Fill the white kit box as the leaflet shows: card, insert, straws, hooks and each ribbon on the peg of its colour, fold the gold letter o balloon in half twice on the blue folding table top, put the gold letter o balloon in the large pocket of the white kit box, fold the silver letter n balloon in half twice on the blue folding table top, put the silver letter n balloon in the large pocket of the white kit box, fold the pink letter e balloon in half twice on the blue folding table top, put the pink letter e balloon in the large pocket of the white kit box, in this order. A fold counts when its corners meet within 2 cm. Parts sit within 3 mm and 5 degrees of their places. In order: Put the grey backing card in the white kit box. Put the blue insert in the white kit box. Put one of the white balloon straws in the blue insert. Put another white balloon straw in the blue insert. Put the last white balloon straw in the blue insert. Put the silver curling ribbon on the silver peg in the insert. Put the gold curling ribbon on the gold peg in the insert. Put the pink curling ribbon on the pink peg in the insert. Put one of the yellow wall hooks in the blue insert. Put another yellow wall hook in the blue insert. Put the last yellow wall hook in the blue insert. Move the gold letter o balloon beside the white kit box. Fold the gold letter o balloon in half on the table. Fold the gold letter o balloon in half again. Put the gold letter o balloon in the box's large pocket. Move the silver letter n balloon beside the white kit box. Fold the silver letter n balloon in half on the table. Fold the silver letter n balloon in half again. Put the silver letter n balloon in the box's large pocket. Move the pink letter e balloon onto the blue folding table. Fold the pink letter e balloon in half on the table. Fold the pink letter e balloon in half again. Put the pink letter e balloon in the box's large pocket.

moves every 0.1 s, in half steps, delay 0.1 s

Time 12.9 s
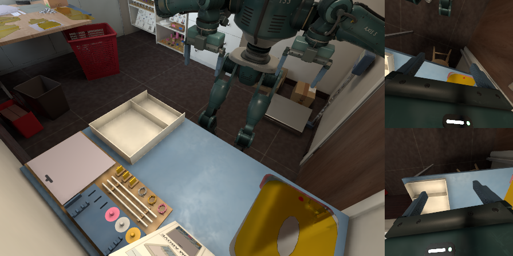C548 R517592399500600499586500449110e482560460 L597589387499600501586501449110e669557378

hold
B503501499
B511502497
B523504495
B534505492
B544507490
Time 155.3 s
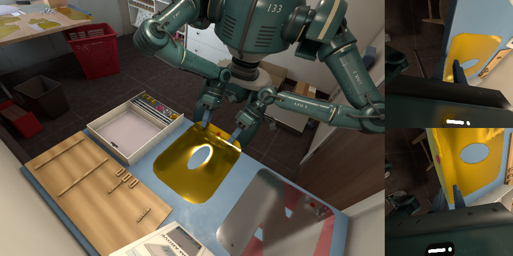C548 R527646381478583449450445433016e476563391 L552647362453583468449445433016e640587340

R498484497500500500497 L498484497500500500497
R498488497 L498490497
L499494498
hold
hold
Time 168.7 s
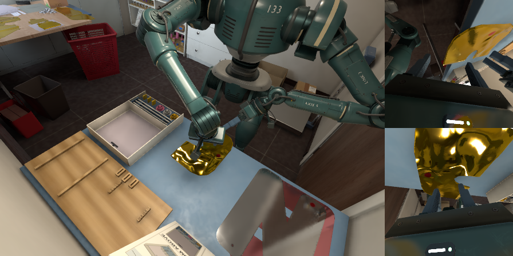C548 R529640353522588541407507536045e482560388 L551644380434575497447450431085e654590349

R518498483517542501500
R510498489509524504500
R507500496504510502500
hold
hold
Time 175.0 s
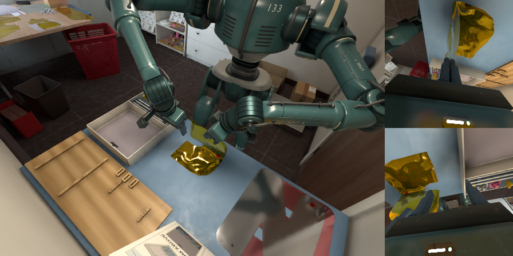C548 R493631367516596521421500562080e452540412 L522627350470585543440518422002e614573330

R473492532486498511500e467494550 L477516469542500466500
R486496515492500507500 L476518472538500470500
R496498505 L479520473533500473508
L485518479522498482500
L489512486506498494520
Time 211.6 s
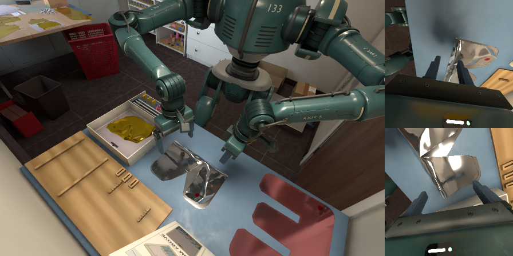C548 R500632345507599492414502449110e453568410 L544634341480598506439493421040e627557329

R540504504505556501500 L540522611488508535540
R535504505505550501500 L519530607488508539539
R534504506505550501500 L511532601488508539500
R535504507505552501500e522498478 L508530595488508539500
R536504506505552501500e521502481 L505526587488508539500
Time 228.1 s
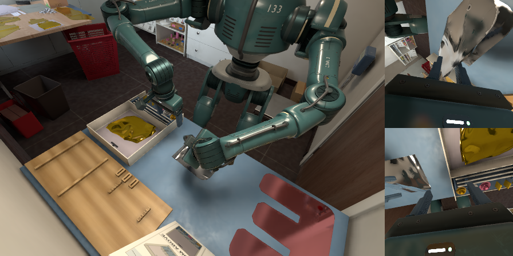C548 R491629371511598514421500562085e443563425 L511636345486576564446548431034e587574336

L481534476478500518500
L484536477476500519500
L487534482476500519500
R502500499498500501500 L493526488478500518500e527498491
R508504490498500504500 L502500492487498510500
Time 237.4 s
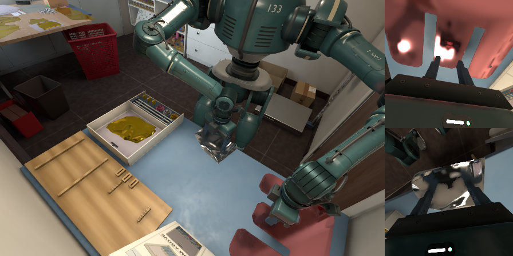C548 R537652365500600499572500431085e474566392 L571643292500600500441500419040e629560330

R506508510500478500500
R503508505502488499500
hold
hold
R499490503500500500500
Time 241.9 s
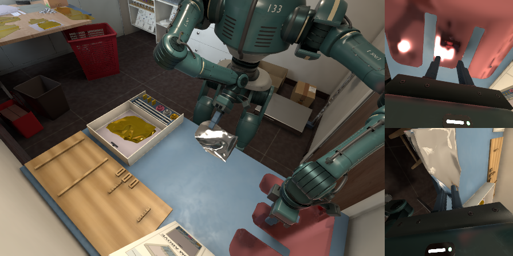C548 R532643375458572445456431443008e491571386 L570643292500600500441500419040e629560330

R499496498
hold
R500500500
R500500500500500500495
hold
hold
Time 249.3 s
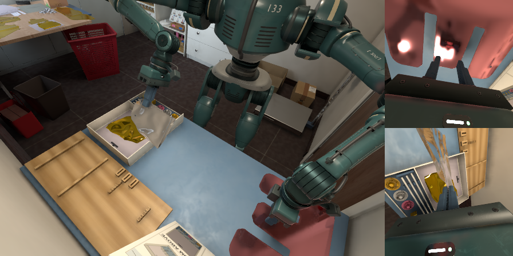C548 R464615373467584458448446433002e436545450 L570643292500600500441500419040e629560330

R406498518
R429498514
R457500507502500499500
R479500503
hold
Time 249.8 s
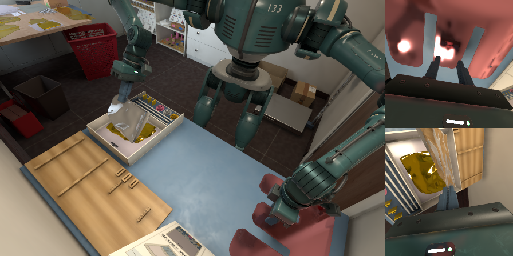C548 R448615377468585458448447433002e435548465 L571643292500600500441500419040e629560330

hold
hold
hold
R498518497
R495536491
R490552487
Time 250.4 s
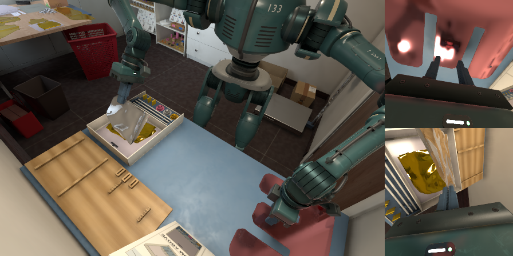C548 R447619376468585458448447433002e435549463 L571643292500600500441500419040e629560330

R491562489
R500560500
R509552511
R513546518
R518542522
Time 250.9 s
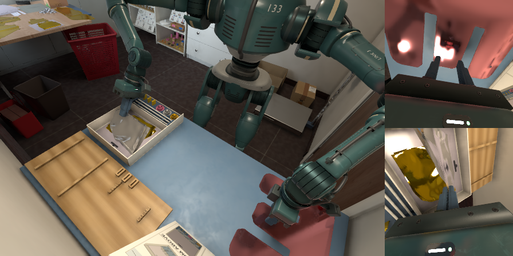C548 R447634377468585459448447433002e435554459 L570643292500600500441500419040e629560330

R517536520
R513528518500500500510
R508518509
R502512503500500500517
R498508497
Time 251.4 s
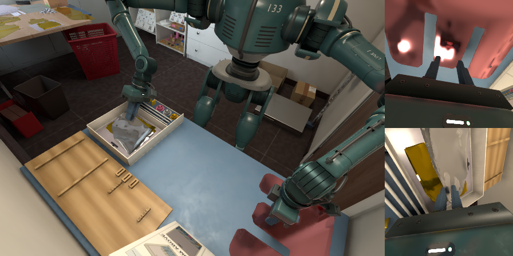C548 R450641380467585458448447433021e435557459 L570643292500600500441500419040e629560330

R497504495500500500509
R498502497
hold
R503490505
R509476511
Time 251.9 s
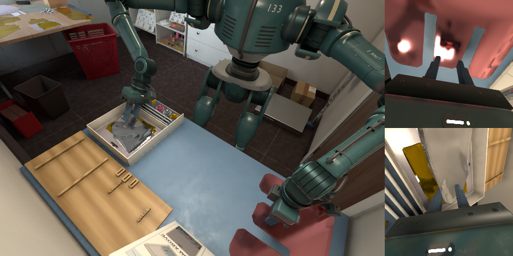C548 R450641380468585458448447433030e435557459 L570643292500600500441500419040e629560330

R510464517
R510452520500500500530
R503436521
R496426521
R496438516
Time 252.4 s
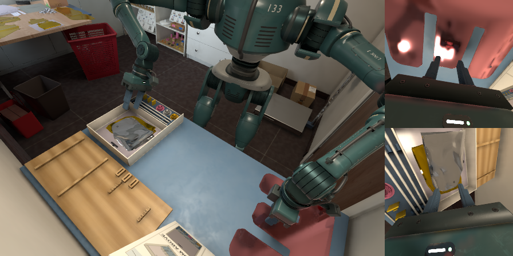C548 R452626385467585458448447433053e436554470 L570643292500600500441500419040e629560330

R497458511
R499482505
hold
R499500498
hold
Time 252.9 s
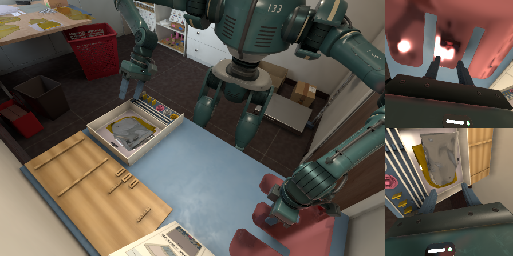C548 R451620387468585458448447433060e436553474 L570643292500600500441500419040e629560330

hold
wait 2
L500516500
L499530503
L499534503
L498532501e487510498
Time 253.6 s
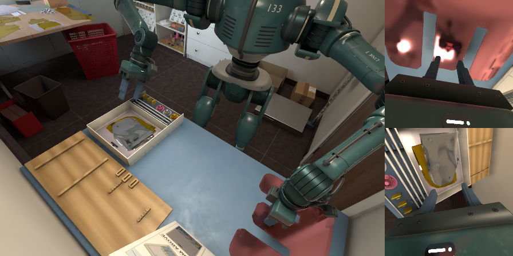C548 R451620387467585458448447433060e436553474 L570647292500600500441500419040e628562330

L498526501
L500518500
L501510502
L501508502500502500500
hold
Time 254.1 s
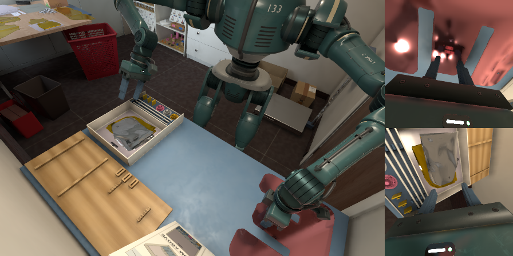C548 R451620387467585458448447433060e436553474 L570651292500600499441499419040e626563330

hold
R500500500
L499508503
L495508508
L487508517
L478508525
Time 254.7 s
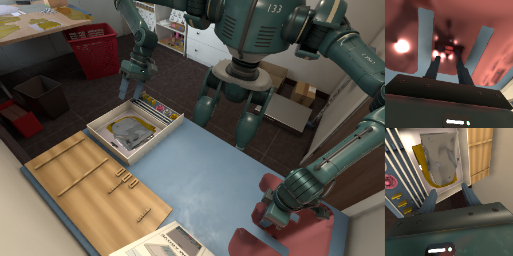C548 R451620387467585458448447433060e436553474 L569651293500600500441499420040e626563330

L471508533
L463508543
L458508546
L456508547e476498498
L457508549e470496497
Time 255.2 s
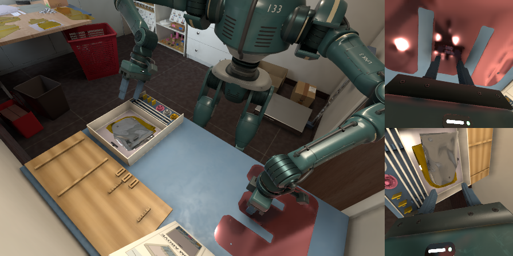C548 R451620387467585458448447433060e436553474 L559651304500600500441500420040e621563329

L457508549
L458508546500502500500
L456508547
L457508549
L457508549
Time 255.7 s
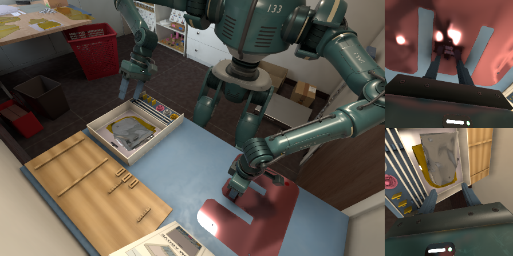C548 R451620387467585458448447433060e436553474 L547651316500600500440500420040e613563329

L459508548
L459508548e460502503
L456508547
L456508547
L459508548
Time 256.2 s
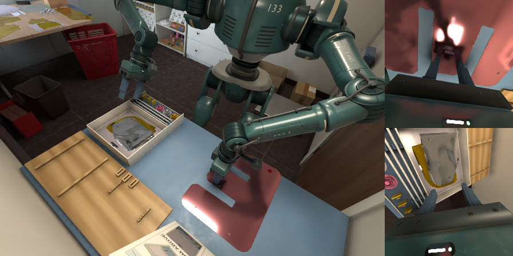C548 R451620387467585458448447433060e436553474 L535651328500600500440500420040e603564330

L459508548
L456508547500502500500
L456508547
L459508548e454504513
L459508548
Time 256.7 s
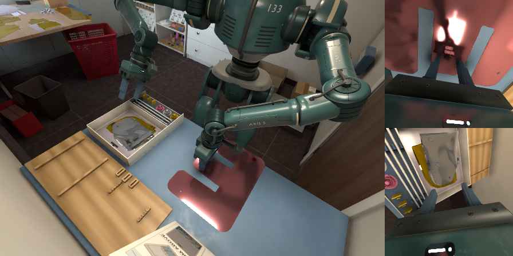C548 R451620387467585458448447433060e436553474 L524651341500600500439500421040e591566332

L456508547
L456508547
L461508544
L469508537
L475508529
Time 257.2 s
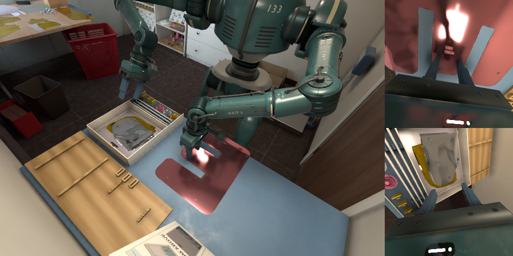C548 R451620387467585458448447433060e436553474 L513652352500600500439500421040e580568337

L484508521
L491508512
hold
hold
hold
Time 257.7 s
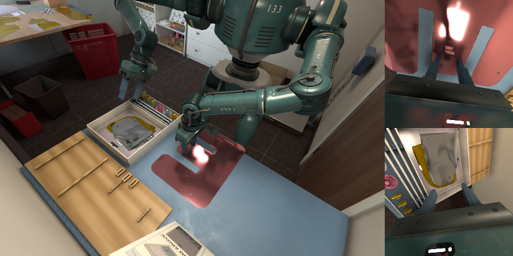C548 R451620387467585458448447433060e436553474 L510652355500600500439500421040e578568339

R518506499500500500510 L501494502
R541512499501498497500 L501478502e504480495
R575518497500498496500 L502454499498500501500e507466491
R603524493499498494500 L507444500498500504530e513460487
R617530482500496493500e499504377 L534456506494502510500e546466475
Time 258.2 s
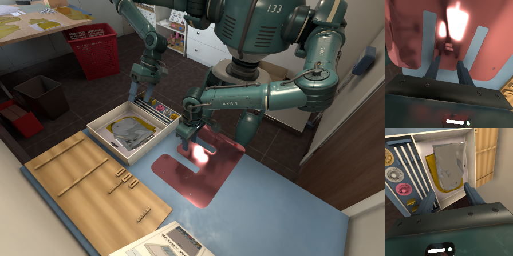C548 R467624386471586457447448432070e435554462 L511643355499600499439498421045e580562337

R621532473500496493500 L564474511489502516500e569470468
R628532477500496493500 L587490513485502523500
R636530489500496493500 L599498518483502526500
R634530507500498493500e560554367 L603500520484504528500
R631532517500498493500e573560380 L604502522484504528500
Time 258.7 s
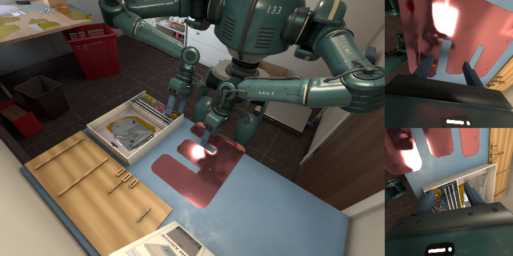C548 R502633382478588457446452431070e445564422 L535640359477596485440474424070e605557329

R623530511499496494500 L597502522485502525500
R615528502499496494500 L586500519485502523500
R582524498499496494500 L562500514490502518500
R547520498500498496500 L536500509493502511500
R521512499 L515500502
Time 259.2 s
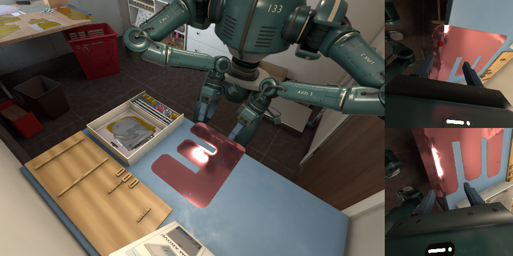C548 R528640383483588456446454430070e464578403 L555640363459588476445455429070e629563330

hold
L500500500
hold
hold
hold
R501514502497500502500 L504516502497500502500
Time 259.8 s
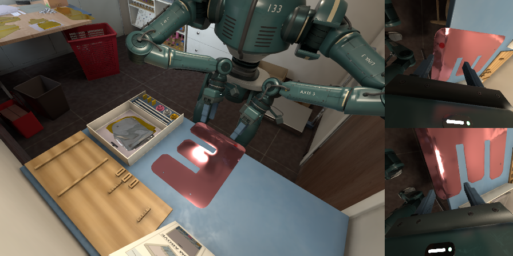C548 R529640383484588456445455429070e464578403 L556640364459588475445455430070e629563330

R502530503493498504500 L505532504494500506500e511544510
R503544505494498506500 L506544506494498506500e518562515
R501550502494500506500 L507550503493498504500e512558516
R497548495493500504500 L501548497493500504500e511552519
R492540491493500504500 L492542491494500506500e513544518
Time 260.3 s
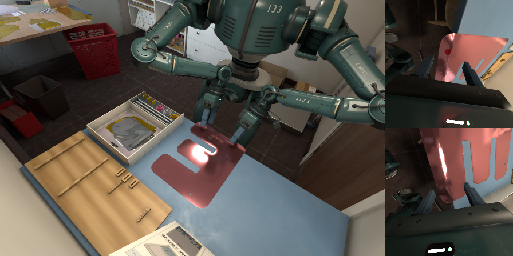C548 R529650384480585451448449432070e468585403 L557650365456585470448449432070e633577334

R488524484 L488526484496500505500e506524510
R486506480498500501492 L485508479497500502492
R487490487498500501500 L490490487
R495480496498500501482 L496478498500500500483
R504476502 L502476503
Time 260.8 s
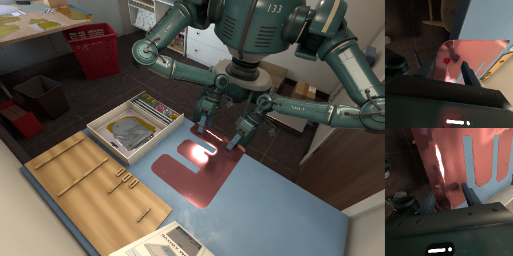C548 R526653380478583449449445433057e467584403 L554653361454583468449445433058e633579335

R506478506500500500481 L505480504500500500480
R503480505 L504480502
R501482502500500500481 L501480502500500500481
R500482500 L500482500
R500480500500500500486 L500482500500500500486
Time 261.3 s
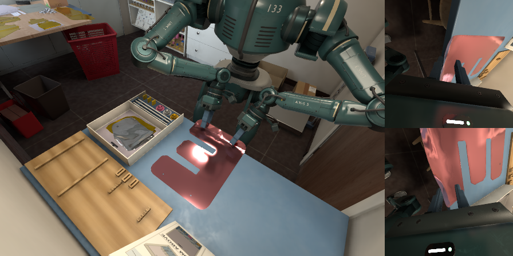C548 R527647381478583448449445434021e467582403 L554648362454583468449445433021e634576334

R498482497 L498482497
R497484495500500500497 L495484496500500500497
R498488497 L496488498
hold
L500498500
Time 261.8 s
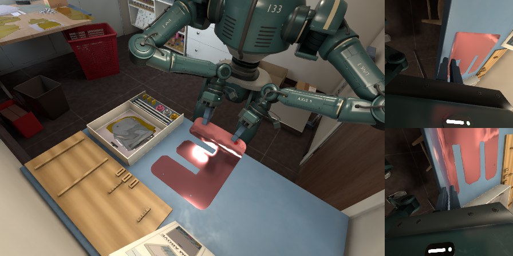C548 R526643380478583448449445433006e466580402 L554643361454583468449445433007e635574334

R500500500500500500494 L500500500500500500493
hold
hold
hold
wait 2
R498492497503500498509 L498492497502500499509
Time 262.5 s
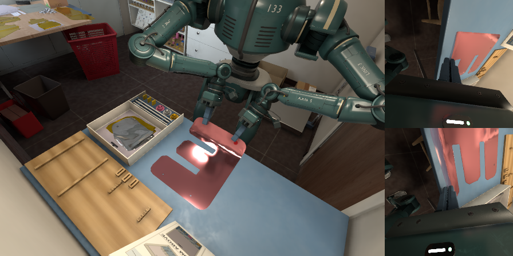C548 R526643380478583448449445433002e466580402 L554643361454583468449445433002e635574334

R496480493505500497500 L496480493505500497500
R491464489510500494500e477462504 L489464486509500492500e490454487
R486450485513500490500e467448510 L484450481513500490500e487438487
R481440476518500487500 L481440476517500485500
R476438468521500485500 L480438470520500483500
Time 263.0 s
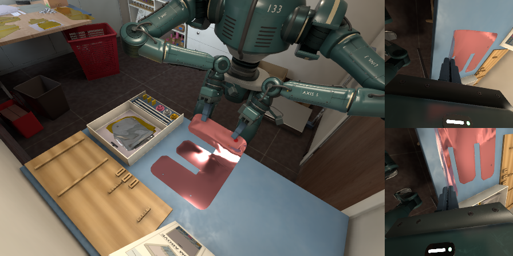C548 R523632376485589458446457428002e458569405 L551632357460589476445456429002e633561331

R469444460525500480500 L474446460525500480500
R464452454529500478500 L467454452530500475500
R459462447531500477500 L462462448531500474500
R457470444530500475500 L460470445531500477500
R455480440525500480500 L457482444525500480500
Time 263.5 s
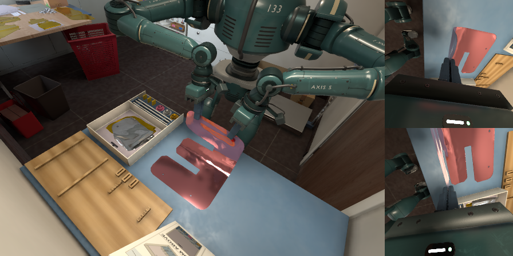C548 R513620363505598483440489421002e449559414 L541620344479598502440489421002e624548329

R454490439521500485500 L456492442520500483500
R453502437518500487500 L454502439518498487500
R454512439513500490500 L453512437514498489500
R455524440508500493500 L455524440508500493500
R455532440 L456532442502500496500
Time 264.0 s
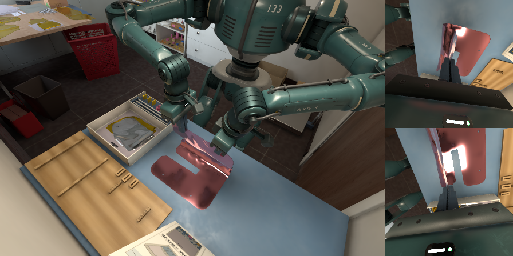C548 R501621346516599498440509421002e452562410 L528621327491598517439508421002e606553329

R458540446 L460542445e438526509
R461544451 L462546448e444528512
R467548457 L467548457e450532513
R474546464 L474548464e453532514
R483536475 L483536475498500501500
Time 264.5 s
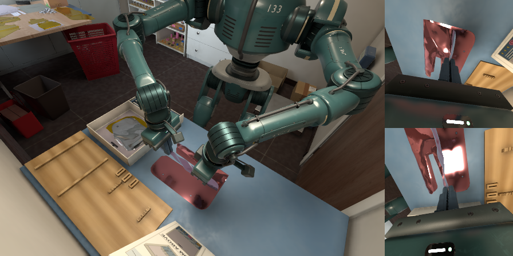C548 R491633333516599499440509421002e459567404 L518633314492598517439509421002e591561332

R490522487 L492524486
R495510496 L496512493
R499504498
hold
hold
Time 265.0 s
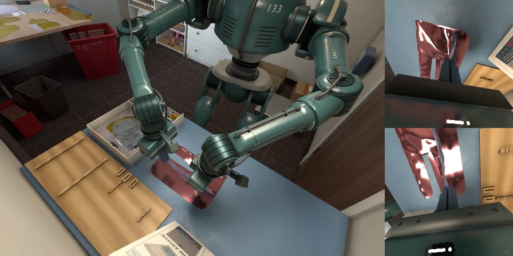C548 R489636331516599498440508420002e460569403 L517636313491598517439508421002e588563333

hold
hold
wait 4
R496506498500500500514 L498506497500500500514
R494512494500500500526 L496512493500500500526
R497510495 L495510496
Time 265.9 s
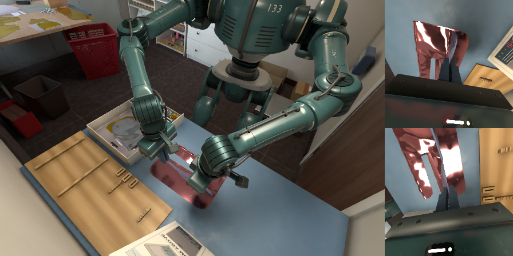C548 R489637331516599498440508421013e461570403 L516637312491598517439508421012e587564334

R498504497500500500527 L496504498500500500528
R499496498 L499498498
R501490502500500500540 L503492501
R505486513498500501540 L513490511
R509486527497500502540 L528492523498500501500
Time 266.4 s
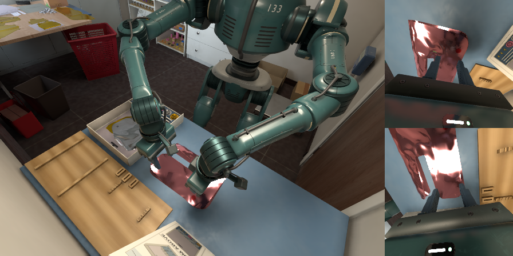C548 R489636332516599498440508420058e460569404 L517636312491598517439508421040e588564333

R514484543494504506540 L547490544495500503500
R520480553492508507540 L563488560493500504500e595468476
R526482552496518505534 L576486573494500506500e604466483
R534490538500534504500e488486512 L587486583494500506500e607468492
R540498525504548502500 L588490590492500510500e607474500
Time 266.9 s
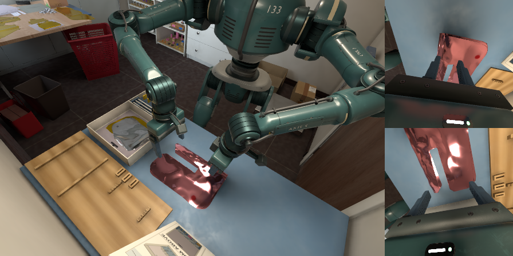C548 R495632344510599492428501431103e452566411 L535633330487599511439501420040e614556328

R543502514505558501500 L581500605490502518500e605488508
R541506511507562500500e510504489 L568512618489506528540e598510516
R539504507507556500500 L539522612488508535540
R534504506505550501500 L518528605488508539540
R532506507505546501500 L510530599488508539540
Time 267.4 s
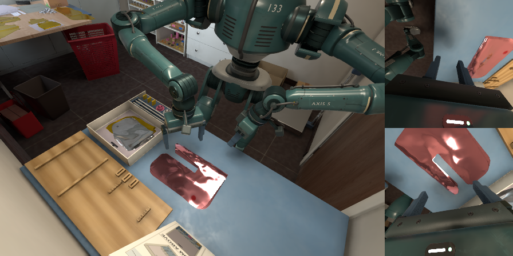C548 R506633346505600493403503476110e456566407 L550638359461592501439475425040e637561332

R535506507505548501500 L507528594488508539540
R535504507505550501500 L504526589490508538539
R539504507505556501500 L502520571491506531500
R542504508505560501500 L502514547492504521500
R542506508505560501500 L501508525495502512500
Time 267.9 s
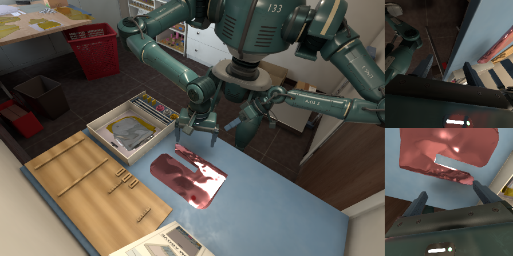C548 R517634348501600496404502527110e463568401 L552644380435576497446451431082e647582341

R537506508505556501500
R529504506504542500500 L500500500
R518502503502528499500
R510500501502514499500
hold
